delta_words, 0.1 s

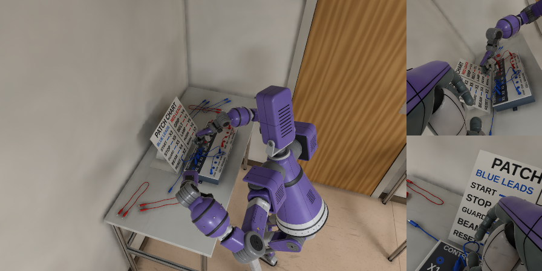R -26 1281 1200, -14 93 -33, -97 -7 23, 10, tips 17 29 106, 18 65 108, 6 43 74, -10 40 66. L -48 1048 755, -1 96 27, 1 27 -96, 11, tips 18 -29 107, 17 -65 108, 6 -43 74, -10 -40 66. Base. Camera 1466, 0 70 71, 100 1 0

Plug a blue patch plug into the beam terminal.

R away 1 open 1i500501500m500500500r500500499 L away 1 open 1t500500500i500500500m500500500r500500500 B488527499
